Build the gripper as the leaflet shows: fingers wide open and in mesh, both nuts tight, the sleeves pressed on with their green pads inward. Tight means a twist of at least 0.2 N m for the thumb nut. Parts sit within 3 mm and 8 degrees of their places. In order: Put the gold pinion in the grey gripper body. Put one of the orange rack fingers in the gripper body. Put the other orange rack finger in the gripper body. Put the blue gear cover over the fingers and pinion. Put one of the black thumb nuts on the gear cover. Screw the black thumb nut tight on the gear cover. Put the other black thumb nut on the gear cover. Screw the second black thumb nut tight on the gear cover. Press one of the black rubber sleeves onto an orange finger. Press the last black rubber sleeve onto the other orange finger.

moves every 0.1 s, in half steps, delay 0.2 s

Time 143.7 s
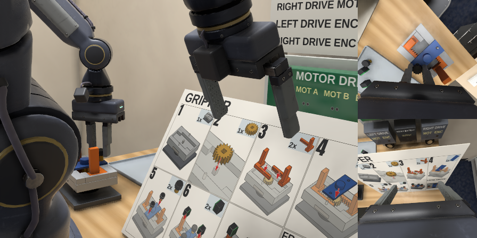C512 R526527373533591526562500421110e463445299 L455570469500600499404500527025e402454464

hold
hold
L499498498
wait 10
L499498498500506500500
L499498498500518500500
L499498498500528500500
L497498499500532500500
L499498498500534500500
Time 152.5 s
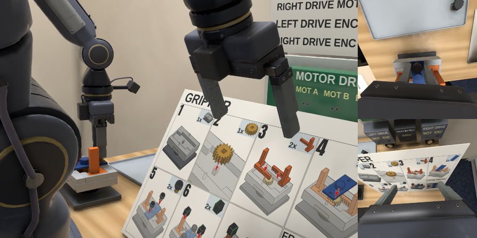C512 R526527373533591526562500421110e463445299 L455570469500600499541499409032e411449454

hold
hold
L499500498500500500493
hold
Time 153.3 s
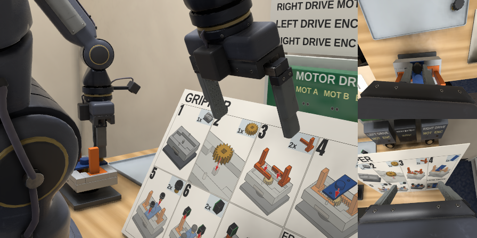C512 R526527373533591526562500421110e463445299 L455570470500600499541499409025e411449454

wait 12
L497498499
hold
hold
hold
hold
L497498499500514500500
L497498499500546500500
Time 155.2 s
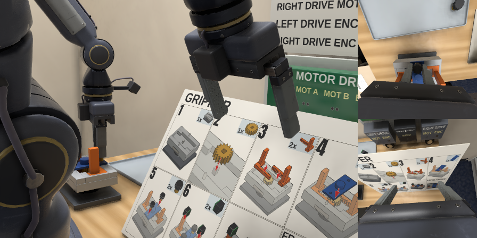C512 R526527373533591526562500421110e463445299 L455570470500600499541499409025e411449454

L497498499499572498500
L499498498499584498500
L499498498500584500500
L499498498500584500500
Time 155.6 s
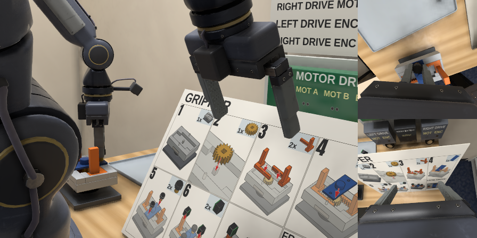C512 R526527373533591526562500421110e463445299 L455570470500600499507499400025e410449456

L499498498500584500500
L499498498499584498500
L499498498499584498500
L499498498499584498500
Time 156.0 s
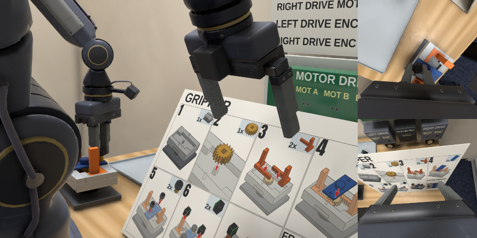C512 R526527373533591526562500421110e463445299 L455570470500600499449499414025e408451458

L499498498500586500500
L499498498502584499500
L499498498499584498500
L499498498499584498500
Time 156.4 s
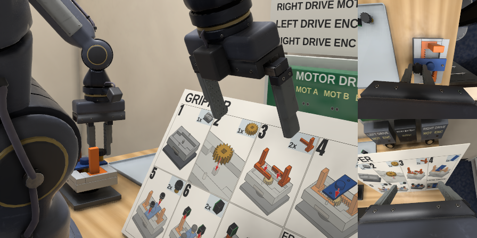C512 R526527373533591526562500421110e463445299 L455570470499600499409499458025e405452461

L497498499499586498500
L497498499499582498500
L499498498500584500500
L499498498500586500500
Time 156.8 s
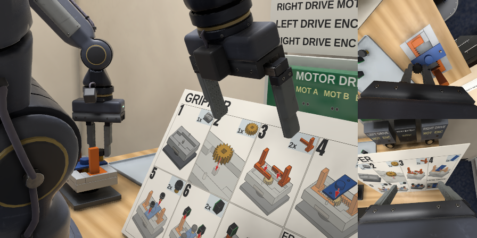C512 R526527373533591526562500421110e463445299 L455570470500600499401500515025e403454464

L499498498499586498500
L499498498499584498500
L497498499499584498500
L497498499499570498500
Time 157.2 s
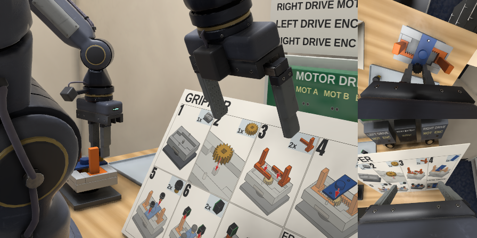C512 R526527373533591526562500421110e463445299 L455570470499600499427500569025e401455466

L497498499500538500500
hold
hold
L499498498500500500515
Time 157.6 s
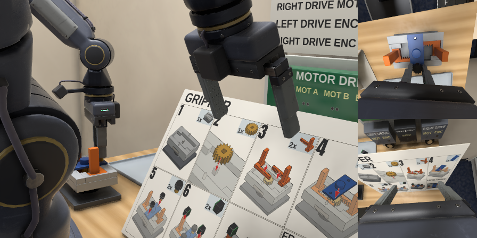C512 R526527373533591526562500421110e463445299 L455570470499600499459500591025e400457468

L499498498500500500514
hold
hold
hold
hold
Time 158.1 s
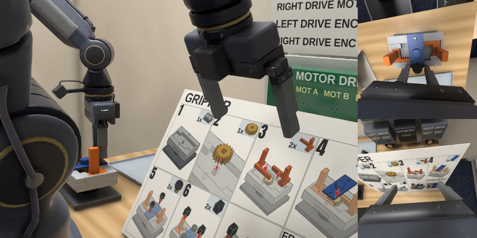C512 R526527373533591526562500421110e463445299 L455570470499600499459500591040e400457468

hold
L497500499
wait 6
L499498498500488500500
L499498498500464500500
L500498500500444500500
L498498501500436500500
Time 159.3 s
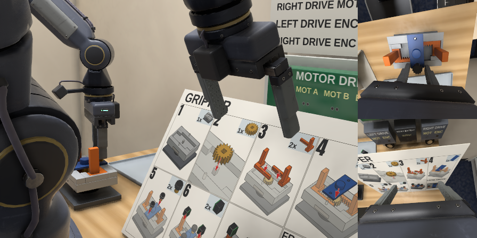C512 R526527373533591526562500421110e463445299 L455570470499600499457500590039e400457468

L497498499500434500500
L497498499500434500500
L499500498500436500500
L499500498500434500500
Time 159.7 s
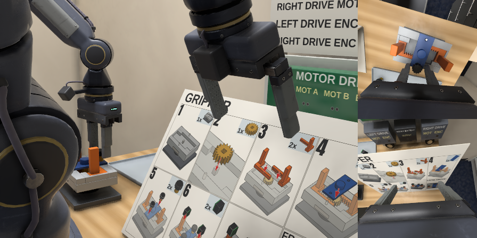C512 R526527373533591526562500421110e463445299 L455570470500600499423500564039e401455466

L499498498501434502500
L499498496501434502500
L499498498500436500500
L497500499500434500500
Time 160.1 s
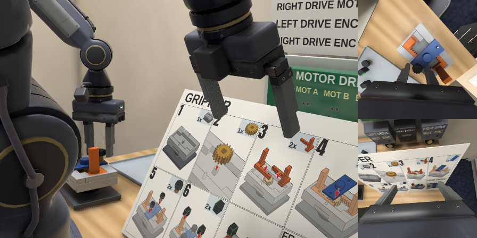C512 R526527373533591526562500421110e463445299 L455570470500600499403500523039e403454464

L497498499500436500500
L497498499500436500500
L499498498500436500500
L499500498501436502500
